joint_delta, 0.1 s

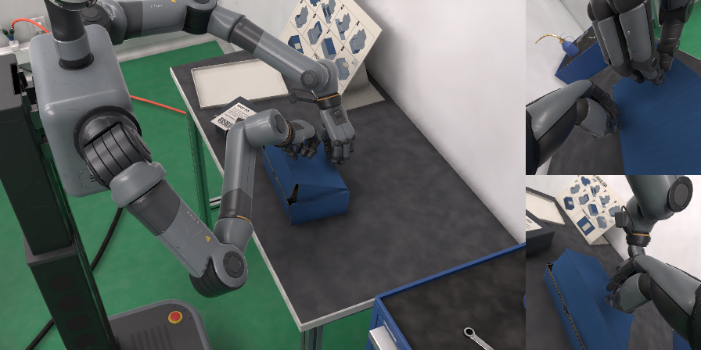R joints 24 39 -49 124 16 -68 41, 514 -27 157, 13 7 -99, 87 47 14, 4, tips 17 36 123, 24 58 125, 6 57 125, -14 58 121. L joints 73 34 -81 72 110 -44 -40, 616 -19 100, -5 -2 -100, -17 99 -1, 5, tips 17 -36 124, 24 -57 125, 6 -58 125, -13 -40 67. Torso joints 763. Base. Camera 51 -1138 1271, 22 67 -70, 94 -33 -2

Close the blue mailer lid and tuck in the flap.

R500500500499500501500501t500500500i500500500m500500500r500500500 L497496497496498501499502t500499500i501494501m500501500r500500500
